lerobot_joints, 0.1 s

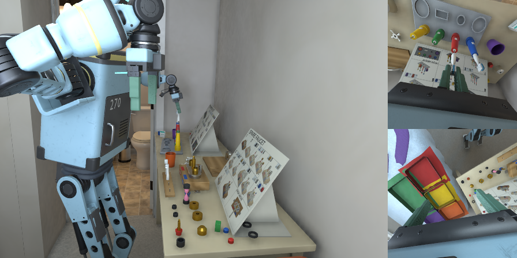R joints 122 77 -84 110 -74 115 -143, 337 -428 1232, 0 0 -100, 0 100 0, 110. L joints 104 123 -96 110 87 -75 1, 201 653 1038, 26 6 -96, -23 97 -1, 11. Torso joints 516. Base. Camera 549 -1049 1317, -14 97 -22, 99 15 4
{"right_j1.pos": 121.5, "right_j2.pos": 77.0, "right_j3.pos": -84.1, "right_j4.pos": 109.9, "right_j5.pos": -73.9, "right_j6.pos": 115.0, "right_j7.pos": -143.2, "right_grip.pos": 100, "left_j1.pos": 103.7, "left_j2.pos": 122.6, "left_j3.pos": -95.9, "left_j4.pos": 110.5, "left_j5.pos": 86.6, "left_j6.pos": -74.6, "left_j7.pos": 1.4, "left_grip.pos": 10, "t1.pos": 516.1, "forward.pos": 0.0, "left.pos": 0.0, "turn_left.pos": 0.0}

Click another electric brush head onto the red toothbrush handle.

{"right_j1.pos": 121.5, "right_j2.pos": 77.0, "right_j3.pos": -84.1, "right_j4.pos": 109.9, "right_j5.pos": -73.9, "right_j6.pos": 115.0, "right_j7.pos": -143.2, "right_grip.pos": 100, "left_j1.pos": 103.5, "left_j2.pos": 122.7, "left_j3.pos": -96.1, "left_j4.pos": 110.5, "left_j5.pos": 86.6, "left_j6.pos": -74.5, "left_j7.pos": 1.1, "left_grip.pos": 0, "t1.pos": 516.1, "forward.pos": -0.1, "left.pos": 0.1, "turn_left.pos": 0.0}
